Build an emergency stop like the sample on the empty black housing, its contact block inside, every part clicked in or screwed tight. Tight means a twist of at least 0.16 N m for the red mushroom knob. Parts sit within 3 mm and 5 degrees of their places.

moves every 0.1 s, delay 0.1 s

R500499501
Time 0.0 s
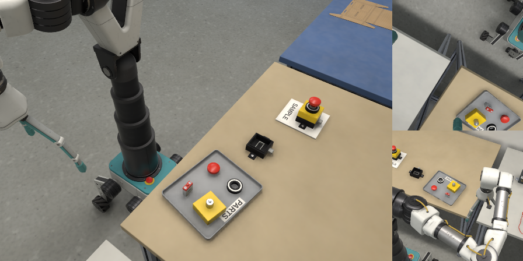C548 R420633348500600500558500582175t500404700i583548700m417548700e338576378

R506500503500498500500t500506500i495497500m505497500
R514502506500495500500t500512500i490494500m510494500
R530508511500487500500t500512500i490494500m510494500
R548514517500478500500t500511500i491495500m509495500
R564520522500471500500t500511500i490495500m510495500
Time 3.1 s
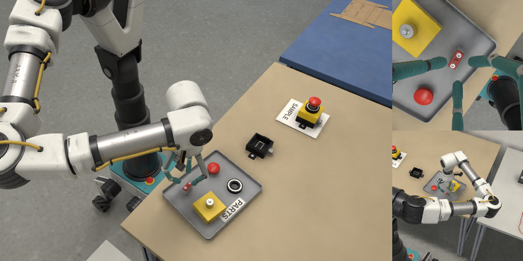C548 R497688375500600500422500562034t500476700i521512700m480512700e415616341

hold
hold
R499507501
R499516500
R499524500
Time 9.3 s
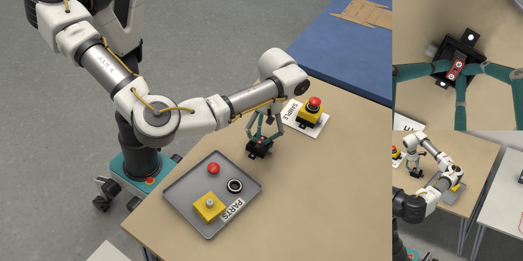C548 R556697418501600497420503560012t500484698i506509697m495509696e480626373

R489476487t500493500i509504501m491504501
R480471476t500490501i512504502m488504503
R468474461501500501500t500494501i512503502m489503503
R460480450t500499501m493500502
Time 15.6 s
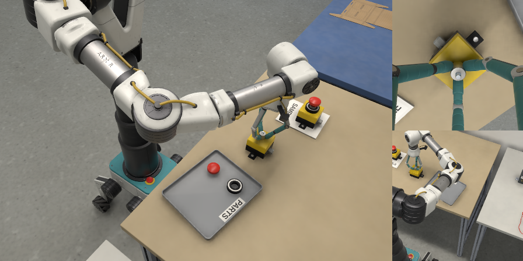C548 R557691417498600502407497536015t500487698i512508698m488508698e482621372

R499504501t500522491i470482485m530482485
R499498501
R499496501
hold
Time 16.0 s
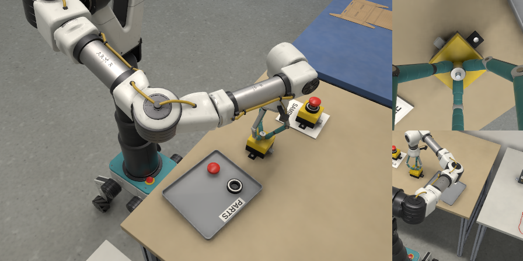C548 R557691417498600502407497536015t500487697i512507698m487508698e482621372

hold
hold
hold
R499498501t500517494i477487490m524486490
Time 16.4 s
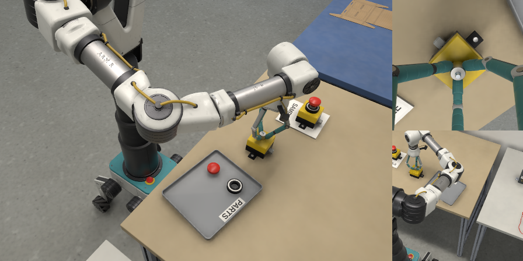C548 R557691417497600502407497537015t500486697i512507698m487508698e481621372

R499499501t500506498i492495497m508495497
R500498501t500499500i501500500m499500500
R500497501i500500499m500500499
R500491502i501500500
R499483501t500499500i501500500m500500499
R495476496t500496500i504502500m497502500
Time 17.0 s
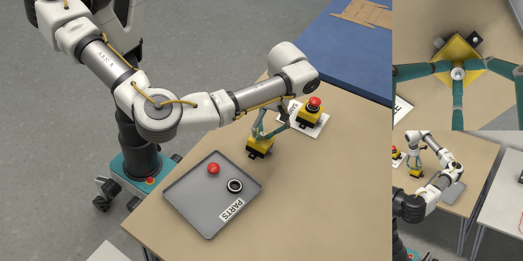C548 R557689417497600502407497537020t500484698i515508698m485509698e482620372

R490473487t500487501i511507501m489506501
R480476471499500499500t500482501i515509501m485509501
R470482455t500485501i513508501m487507501
R461490443
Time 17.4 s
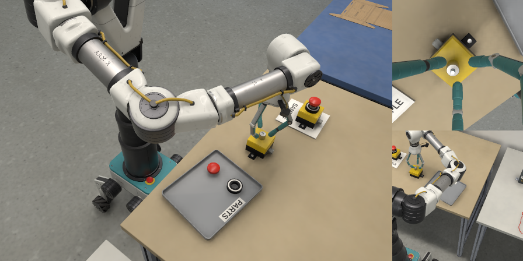C548 R554682412498600501407498537049t500469699i526515699m473515699e476616365

R457497437
R457506437499500500500m499501500
R459515440
R465527450499500499500
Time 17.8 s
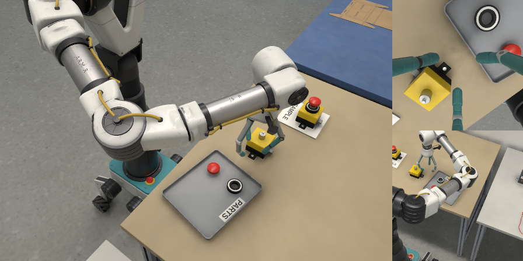C548 R540682389499600501407499537059t500464699i531518699m469518699e459616353

R473535462
R483536477
R491531489
R497519497
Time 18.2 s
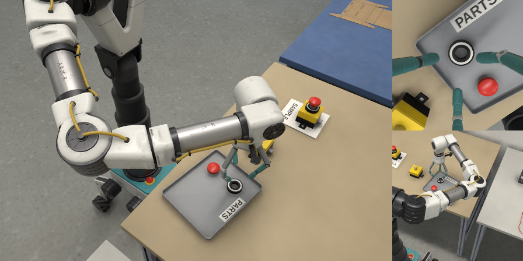C548 R533693379500600500407500537059t500464699i531518699m469518699e449620349

R499510500
hold
hold
hold
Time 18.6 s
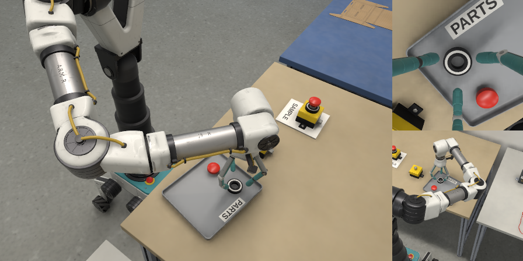C548 R533696379500600500407500537059t500464699i531518699m469518699e449621350

hold
R499505501
R499512501
R499518501
R500520502t500502500i498499500m502499500
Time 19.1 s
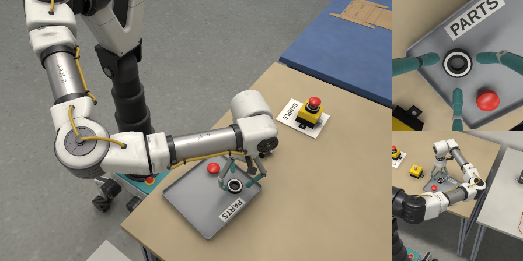C548 R533700379500600500407500537059t500464699i531518699m469518699e449622350

R500515502t500508500i493496500m507496500
R500509502t500501500i499499500m502499500
Rt500509498i487493497m513493497
Rt500501500i498499500m502499500
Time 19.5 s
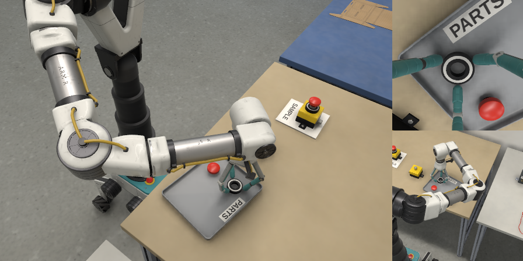C548 R533703379500600500407500537048t500469699i526515699m474515699e449624351

Rt500503501i497498501m503498501
Rt500508498i489494497m512493497
Rt500522493i471483489m529483489
Rt500534487i457475479m543475479
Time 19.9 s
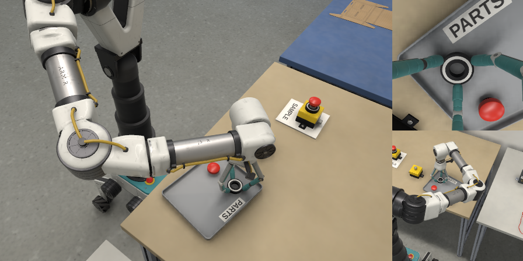C548 R533703379500600500407500537042t500472698i523513699m477514699e449624351

R500495501
R500489501
R502476504t500530490
R504460508
